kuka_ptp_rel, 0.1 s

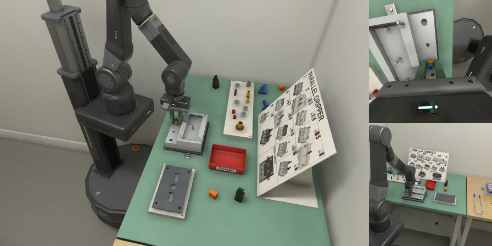R joints -4 23 115 0 42 -98, 387 -44 51, 0 0 -100, -98 -20 0, 20. Torso joints 430. Base. Camera 773 -735 774, -33 65 -68, 89 45 -1

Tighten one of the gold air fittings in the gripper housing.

PTP_REL {A1 -0.01, A2 -0.02, A3 0.04, A4 -0.02, A5 -0.08, A6 10.70}
GRIP(0.3)
